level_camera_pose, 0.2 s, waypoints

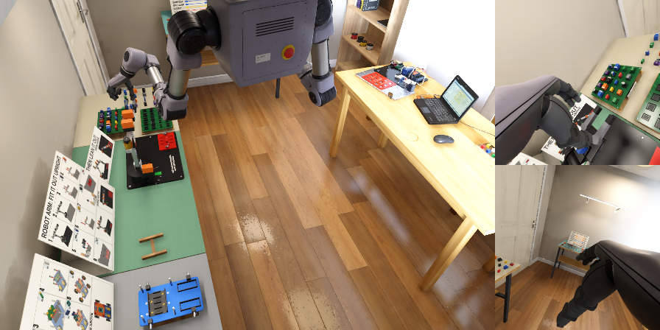R 81 700 1608, -43 86 27, -20 -38 90, 96, tips 15 -12 123, 26 105 124, 5 106 125, -16 106 122, -40 102 103. L -566 845 1342, 1 100 -7, 99 -3 -16, 62, tips 15 -9 124, 24 -85 126, 5 -85 125, -11 -40 66, -27 -37 60. Base. Camera 1947, 0 69 73, 100 0 0
R520675652457586527480462590096t500500500i500500500m500500500r500500500l500500500 L359711585501600493599497484062t500500500i500500500m500500500r500500500l500500500 B500500500

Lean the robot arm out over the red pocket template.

L358715585501600492599497485062
